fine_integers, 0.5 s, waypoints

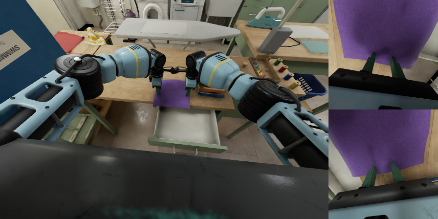R 638 -88 820, 0 2 -100, 100 0 0, 40. L 633 86 820, 1 -3 -100, -100 0 -1, 40. Base. Head 6 57. Camera 170 7 1327, 54 5 -84, 10 -100 0
63771,-8769,82017,-22105,-22121,-193,3988,63263,8583,82003,22147,-22073,339,4027,0,0,0,989,10005

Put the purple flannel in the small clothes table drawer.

63771,-8724,81461,-22125,-22126,-205,3988,63287,8596,81306,22188,-22111,235,4027,42,-18,0,990,10001
